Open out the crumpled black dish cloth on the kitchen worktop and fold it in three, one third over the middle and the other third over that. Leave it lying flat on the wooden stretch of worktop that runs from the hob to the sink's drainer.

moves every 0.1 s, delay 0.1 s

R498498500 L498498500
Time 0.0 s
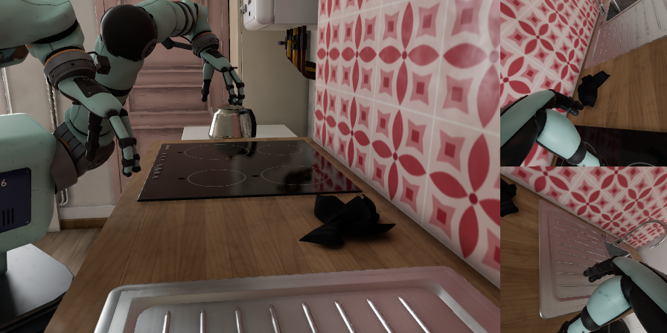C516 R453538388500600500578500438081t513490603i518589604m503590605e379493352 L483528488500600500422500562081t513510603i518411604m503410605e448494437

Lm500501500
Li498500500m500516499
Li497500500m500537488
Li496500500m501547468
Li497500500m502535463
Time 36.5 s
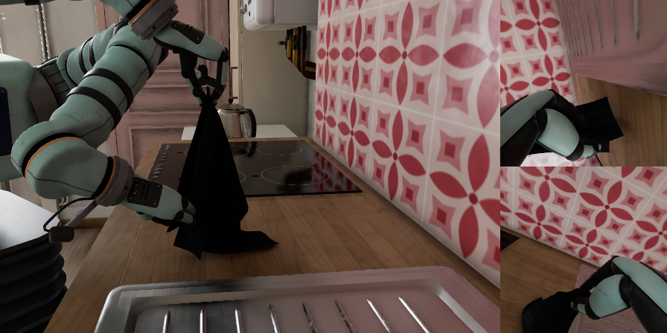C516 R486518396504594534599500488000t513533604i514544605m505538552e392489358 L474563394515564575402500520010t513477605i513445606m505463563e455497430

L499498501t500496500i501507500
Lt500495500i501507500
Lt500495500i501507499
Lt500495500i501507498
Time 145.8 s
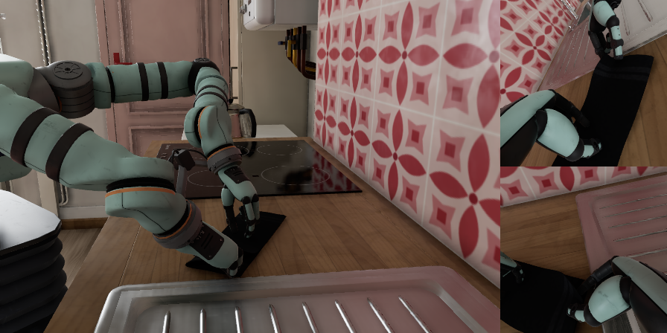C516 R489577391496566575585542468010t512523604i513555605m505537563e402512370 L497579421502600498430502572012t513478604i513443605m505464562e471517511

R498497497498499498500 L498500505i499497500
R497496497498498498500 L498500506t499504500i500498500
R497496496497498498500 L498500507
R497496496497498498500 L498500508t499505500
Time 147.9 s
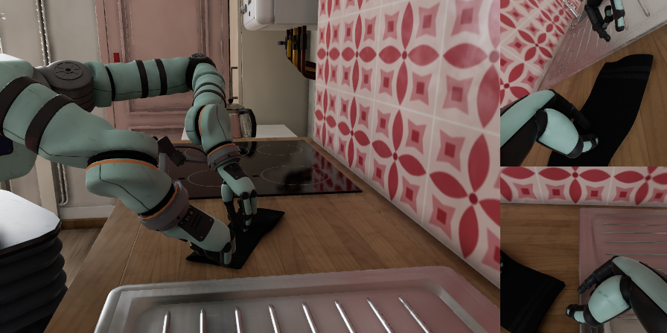C516 R486572385496579561592527472010t513523604i513556605m505537563e399500367 L496579427502600498430502572003t513471604i513449605m506464558e468514516

R490484495490495495500 Lt499514501i499487501m500500503
R488483495489495495500 L498498500t500516501i500486501
R487482495489495495500 Lt500515500i500488500
R485482497489495495500 Lt500512500i500490500m500500502
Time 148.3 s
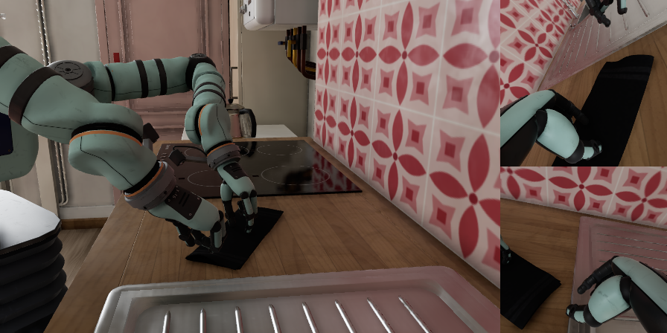C516 R482565383498588547596515475010t513523604i513556605m505537563e395488368 L496579427501600498430502572023t513485605i513436605m506464561e468514516

R483481499490496495500 L499496500t500508499
R481481499490496495500e488472510 L499493501i500496500
R480481499490496496500e488474512 L498489501t500499500i500501500
R480481499490497496500e487476510 L498485501t500497501i500503500
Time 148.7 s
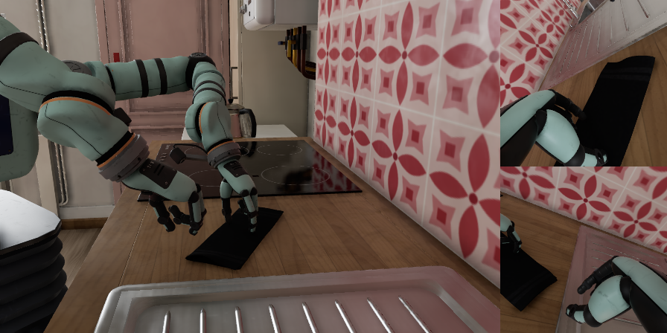C516 R475558382503594533598504479010t513523604i513556605m505537563e389475371 L496577428501600498430502572033t513492604i513430605m506464563e467513516

R481482499491497495500e486478509 L498482502499499499500t500496501
R481482499491497495500 L497481505i500502500
R483484499492497496500 L495478511500498499500
R487487499493498497500 L492474518499496499500i500501500
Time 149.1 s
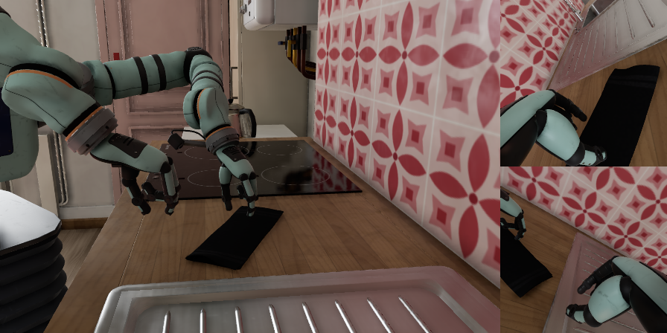C516 R468551381510598520598494484010t513523604i513556605m505537563e382465374 L495569430503600497429504570028t513488605i513433605m506464563e465509520

R491492500496499498500 L491473522499494499500
R495495500 L491472524499494499500
R498498499499500500500 L491472524499494499500
L491472524499494499500
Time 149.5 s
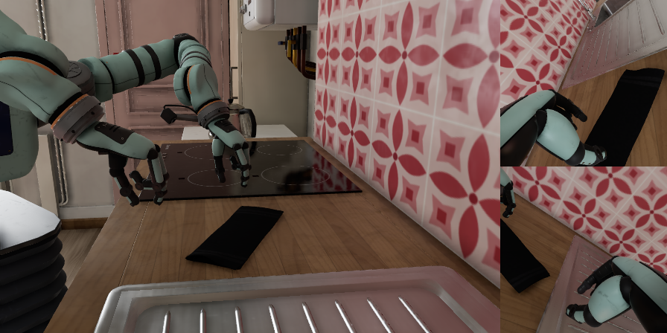C516 R466549381511598516598491485010t513523604i513556605m505537563e380463375 L492557441505600495423507563027t513488605i513433605m506464563e455500529

R498499500 L491475522500495499500
L493480517500496499500
L495487510500497499500
L497494504500499500500
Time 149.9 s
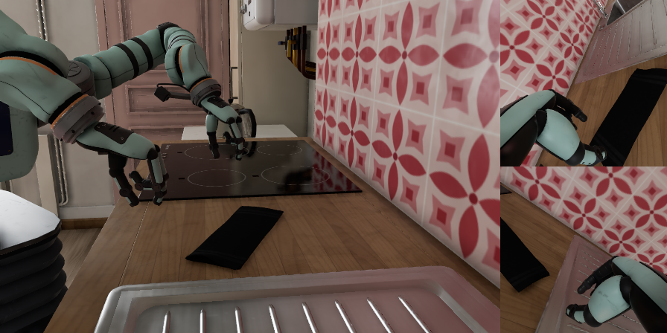C516 R466549381511598515598491485010t513523604i513556605m505537563e380462375 L489549448507600495419509559027t513488605i513433605m506464563e447495534

hold
hold
hold
hold
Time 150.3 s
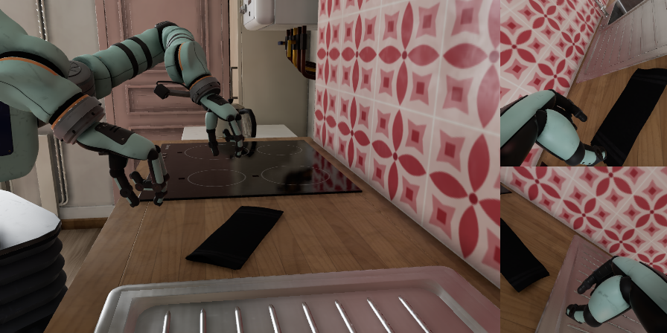C516 R466549381511598516598491485010t513523604i513556605m505537563e380462375 L489549448507600495419508558027t513488605i513433605m506464563e446494535

hold
hold
hold
hold
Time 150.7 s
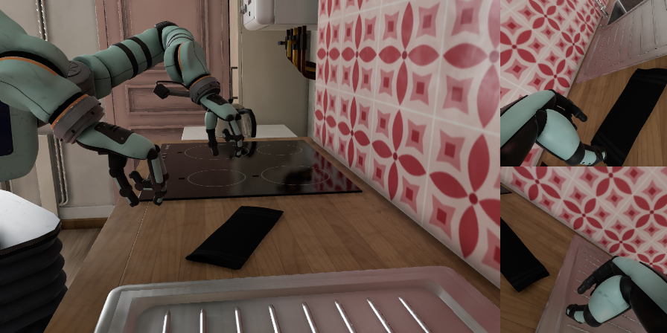C516 R466549381511598516598491485010t513523604i513556605m505537563e380462375 L489549449507600495419509558027t513488605i513433605m506464563e446494535

hold
hold
hold
hold
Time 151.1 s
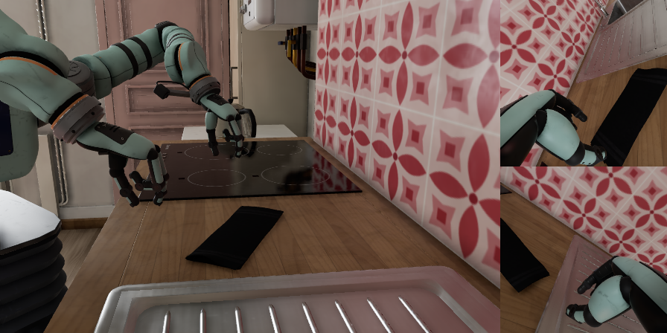C516 R466549381511598516598491485010t513523604i513556605m505537563e380462375 L489549448507600495419508558027t513488605i513433605m506464563e446494535

done
